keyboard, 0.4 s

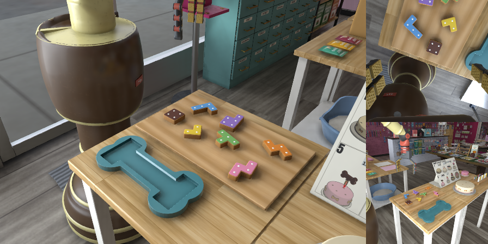R 15 280 815, 0 100 0, -33 0 -94, 132. Camera 569, 1 58 81, 100 -1 0

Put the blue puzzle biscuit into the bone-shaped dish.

> d3 f7 w2 q2 x40
